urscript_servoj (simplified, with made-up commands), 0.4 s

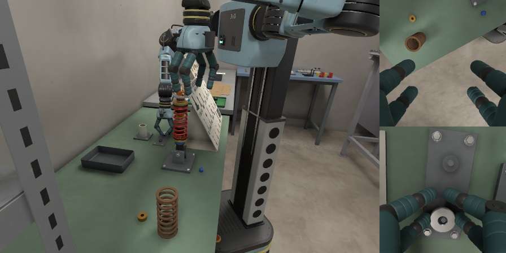R joints 69 43 -126 101 -127 35 -78, 354 -164 27, 8 19 -98, 92 -38 0, 5, tips 19 -13 128, 19 8 127, -19 22 131, -19 -22 131. L joints 99 84 -88 123 -83 99 -111, 378 338 394, 0 0 -100, -87 -50 0, 63, tips 18 39 131, 19 -40 131, -19 -40 131, -19 40 131. Torso joints 807. Base. Camera 550 828 511, -29 -87 -40, -95 31 3
right: servoj([1.1985, 0.7546, -2.1965, 1.7674, -2.2170, 0.6167, -1.3621])
right: rq_move(244)
right: set_thumb([0.019, -0.013, 0.128])
right: set_index([0.019, 0.008, 0.127])
right: set_middle([-0.019, 0.022, 0.131])
right: set_ring([-0.019, -0.022, 0.131])
left: servoj([1.7238, 1.4708, -1.5290, 2.1446, -1.4487, 1.7220, -1.9361])
left: rq_move(111)
left: set_thumb([0.018, 0.039, 0.131])
left: set_index([0.019, -0.040, 0.131])
left: set_middle([-0.019, -0.040, 0.131])
left: set_ring([-0.019, 0.040, 0.131])
set_torso([0.807])
set_base([0.000, 0.000, 0.0000])

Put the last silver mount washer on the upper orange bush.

right: servoj([1.2220, 0.7772, -2.1948, 1.8097, -2.2136, 0.6393, -1.3607])
right: rq_move(254)
right: set_thumb([0.019, -0.008, 0.127])
right: set_index([0.019, 0.002, 0.124])
right: set_middle([-0.019, 0.000, 0.122])
right: set_ring([-0.019, 0.000, 0.122])
left: servoj([1.7240, 1.4715, -1.5289, 2.1456, -1.4487, 1.7220, -1.9360])
left: rq_move(110)
left: set_thumb([0.018, 0.040, 0.131])
left: set_index([0.019, -0.041, 0.131])
set_base([0.000, 0.000, -0.0003])
